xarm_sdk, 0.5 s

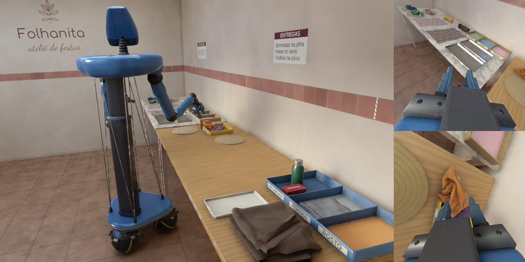R 625 -399 135, 48 -23 -85, 76 -36 53, 44. L 495 266 272, 90 -22 -38, -23 -97 3, 32. Base. Camera -1830 -1195 720, 91 32 -28, 32 -95 -4
right.set_servo_cartesian([624.8, -399.0, 134.6, 147.7, 0.1, 64.6])
right.set_gripper_position(400)
left.set_servo_cartesian([495.0, 265.8, 272.4, 175.4, -67.7, -8.7])
left.set_gripper_position(294)
base.move(0.0, 0.0, 0.0)

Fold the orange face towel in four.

right.set_servo_cartesian([627.7, -400.4, 130.7, 148.0, 0.5, 64.2])
left.set_servo_cartesian([492.5, 266.4, 273.5, 180.3, -68.3, -15.2])
left.set_gripper_position(267)
base.move(0.1, 0.1, 0.0)
